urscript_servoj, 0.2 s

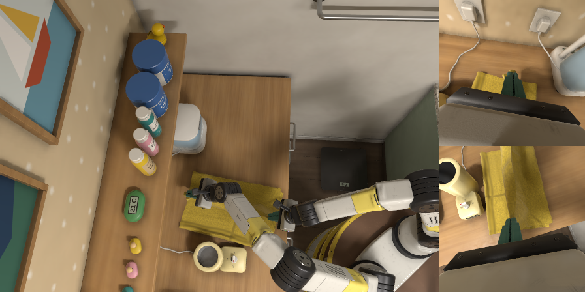R joints -41 26 8 109 -29 28 31, 498 249 1029, 34 28 -90, 62 -78 0, 2. L joints 37 41 35 83 -78 41 72, 785 435 1021, 52 40 -76, 60 -80 0, 2. Camera 387 450 2526, 30 -15 -94, -64 -76 -8
servoj([-0.7110, 0.4599, 0.1469, 1.9017, -0.5042, 0.4970, 0.5439]) # right
rq_move(250) # right
servoj([0.6431, 0.7129, 0.6070, 1.4526, -1.3686, 0.7204, 1.2520]) # left
rq_move(250) # left

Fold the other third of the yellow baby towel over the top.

servoj([-0.7437, 0.4789, 0.1224, 1.9165, -0.5270, 0.4667, 0.5834]) # right
rq_move(255) # right
servoj([0.6484, 0.7141, 0.5904, 1.4732, -1.3879, 0.7019, 1.2826]) # left
rq_move(255) # left
